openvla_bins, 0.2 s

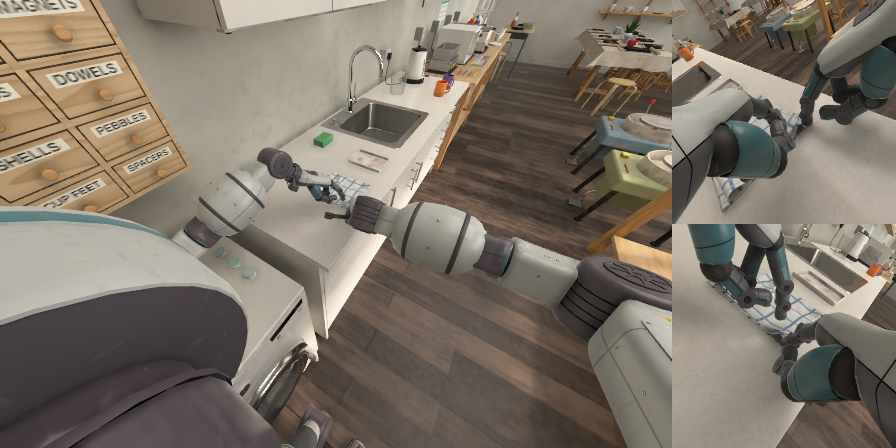R 60 7 821, -9 57 82, 19 -79 58, 0, tips 45 96 117, 41 136 149, 8 50 80. L -47 -73 848, 13 69 72, -82 48 -32, 0, tips 44 -96 117, 40 -136 149, 7 -50 80. Head 33 49. Camera 1534, 0 -66 -75

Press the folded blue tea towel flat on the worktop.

128 128 128 128 128 128 0 128 128 128 128 128 128 128 128 128 136 134 127 128 128 128 0 128 128 128 128 128 128 128 128 128 128 128
